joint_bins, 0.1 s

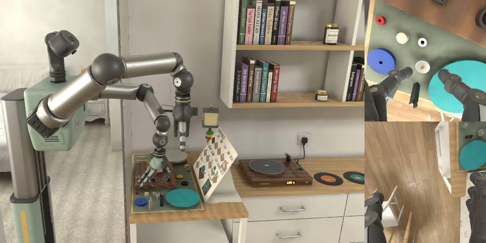R joints 133 25 -121 86 -84 38 52, 571 -200 452, 0 0 -100, 0 100 0, 126, tips 0 -75 145, 23 74 147, 0 74 147, -23 74 147. L joints 83 29 -106 101 -72 -8 4, 471 127 91, -3 -1 -100, 92 40 -3, 38, tips 0 29 145, 23 -99 132, 0 -27 146, -23 -101 130. Torso joints 830. Base. Camera 519 -1476 954, 4 95 -32, 100 -3 2

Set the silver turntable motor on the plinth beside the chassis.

128 128 128 128 128 128 128 255 128 128 128 128 128 128 128 128 128 128 128 128 127 125 126 125 130 128 128 78 128 128 128 128 128 128 128 128 128 128 128 128 128 128 128 128
